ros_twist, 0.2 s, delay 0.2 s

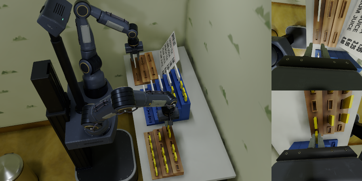R 458 -218 95, 0 0 -100, -100 0 0, 7. L 344 268 183, 0 0 -100, 100 0 0, 28. Base. Camera 267 -1039 1370, 3 66 -75, 99 -13 -8

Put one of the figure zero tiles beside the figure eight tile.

right_twist: {linear: {x: 0.073, y: 0.095, z: 0.146}, angular: {x: 0.00, y: 0.00, z: 0.00}}
right_gripper: {position: 0.000}
left_twist: {linear: {x: 0.000, y: 0.000, z: 0.000}, angular: {x: 0.00, y: 0.00, z: 0.00}}
left_gripper: {position: 0.028}
cmd_vel: {linear: {x: 0.000, y: 0.000}, angular: {z: 0.00}}
